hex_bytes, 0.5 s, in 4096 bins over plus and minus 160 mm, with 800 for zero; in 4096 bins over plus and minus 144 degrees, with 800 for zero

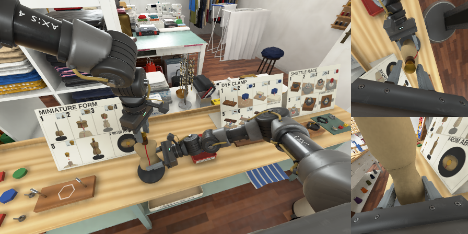R -118 569 314, -94 26 -23, -24 0 97, 58. L -115 390 316, 0 100 0, -34 0 -94, 35. Base. Camera 656, 0 69 72, 100 0 0

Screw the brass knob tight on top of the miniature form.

8008008008008008008F28068127F68008034ABADA800800800
